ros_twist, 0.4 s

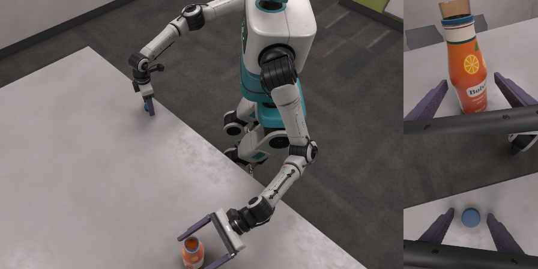R 537 62 13, 0 0 -100, -42 91 0, 77. L 301 706 70, 79 46 -41, 50 -87 0, 108. Camera 254 897 996, 3 -57 -82, -100 -5 0

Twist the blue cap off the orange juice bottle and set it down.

right_twist: {linear: {x: 0.002, y: -0.002, z: 0.053}, angular: {x: 0.07, y: -0.12, z: 0.00}}
right_gripper: {position: 0.077}
left_twist: {linear: {x: -0.049, y: -0.029, z: 0.028}, angular: {x: 0.00, y: 0.00, z: 0.00}}
left_gripper: {position: 0.128}
